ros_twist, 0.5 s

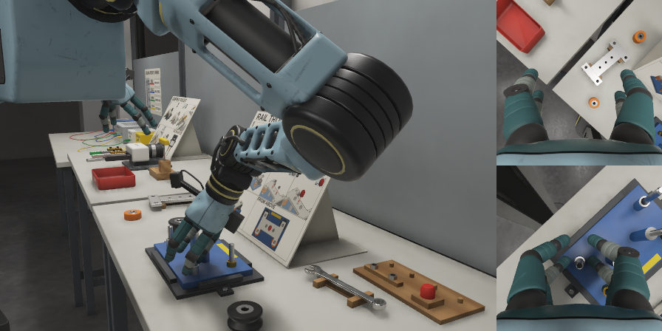R 232 -69 50, -25 44 -86, 86 50 0, 24, tips 19 -20 131, 19 19 131, -19 21 131, -19 -22 131. L 400 424 229, 42 20 -88, 42 -91 0, 112, tips 19 66 131, 19 -66 131, -19 -66 131, -19 66 131. Base. Camera -180 -676 353, 67 72 -19, 73 -68 0

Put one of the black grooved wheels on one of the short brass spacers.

right_twist: {linear: {x: 0.040, y: 0.072, z: 0.104}, angular: {x: 0.01, y: 0.01, z: -0.22}}
right_gripper: {position: 0.024}
right_thumb: {thumb_x: 0.000, thumb_y: 0.000, thumb_z: 0.000}
right_index: {index_x: 0.000, index_y: 0.000, index_z: 0.000}
right_middle: {middle_x: 0.000, middle_y: -0.003, middle_z: 0.000}
right_ring: {ring_x: 0.000, ring_y: 0.004, ring_z: -0.001}
left_twist: {linear: {x: 0.000, y: 0.000, z: 0.000}, angular: {x: 0.00, y: 0.00, z: 0.00}}
left_gripper: {position: 0.112}
left_thumb: {thumb_x: 0.000, thumb_y: 0.000, thumb_z: 0.000}
left_index: {index_x: 0.000, index_y: 0.000, index_z: 0.000}
left_middle: {middle_x: 0.000, middle_y: 0.000, middle_z: 0.000}
left_ring: {ring_x: 0.000, ring_y: 0.000, ring_z: 0.000}
cmd_vel: {linear: {x: 0.000, y: 0.000}, angular: {z: 0.000}}
